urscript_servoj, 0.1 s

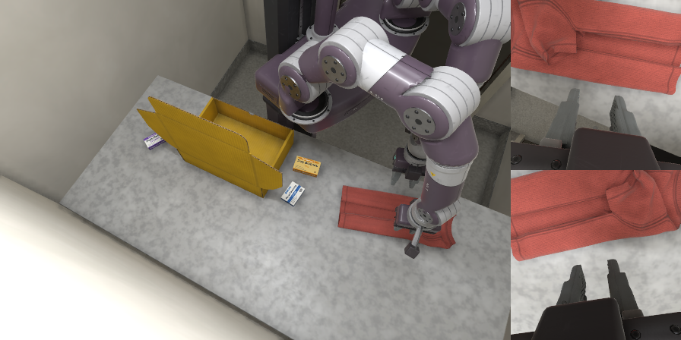R joints 0 37 37 88 11 20 -133, 433 -173 135, -3 6 -100, 83 56 1, 29. L joints -42 54 4 115 2 -2 -17, 347 -66 127, 11 -10 -99, -83 -56 -4, 39. Torso joints 882. Base. Camera 379 -567 1047, -35 22 -91, 67 74 -8
servoj([-0.0073, 0.6462, 0.6382, 1.5315, 0.1848, 0.3547, -2.3297]) # right
rq_move(176) # right
servoj([-0.7288, 0.9394, 0.0780, 2.0061, 0.0425, -0.0356, -0.2899]) # left
rq_move(149) # left
set_torso([0.882])
set_base([0.000, 0.000, 0.0000])

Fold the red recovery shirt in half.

servoj([0.0459, 0.6290, 0.7044, 1.5998, 0.1342, 0.2435, -2.3388]) # right
servoj([-0.8087, 0.9594, 0.0836, 1.9749, 0.0800, 0.0244, -0.2462]) # left
rq_move(157) # left
set_base([0.000, 0.000, 0.0002])
